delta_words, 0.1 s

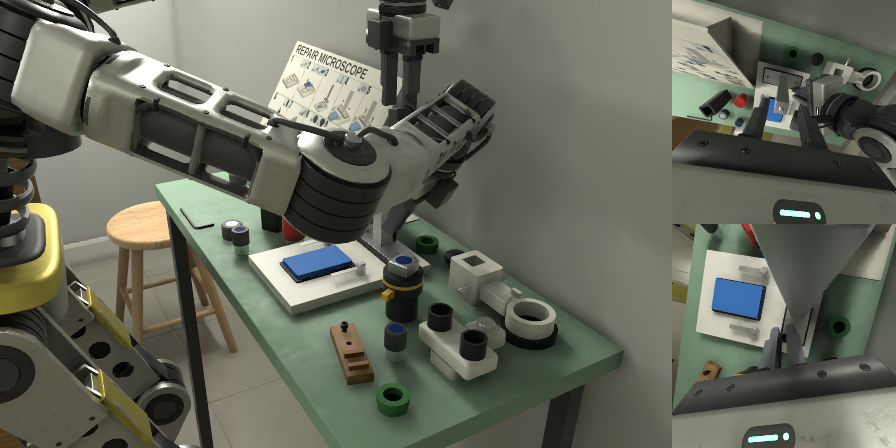R 81 401 810, -37 88 29, 62 0 79, 9. L 88 234 864, 0 100 0, 48 0 -88, 40. Base. Camera 484, 0 44 90, 100 1 0

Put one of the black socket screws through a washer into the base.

R right 5 down 7 away 5 ccw 5 close 9 B500500500
